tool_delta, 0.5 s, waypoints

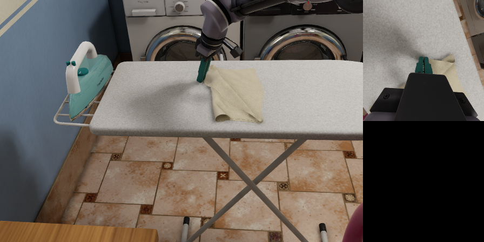R 11 660 1059, -24 95 19, 61 -1 79, 2. Camera 1554, -5 62 79, 100 8 0

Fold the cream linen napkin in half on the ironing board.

R508515441496494523498
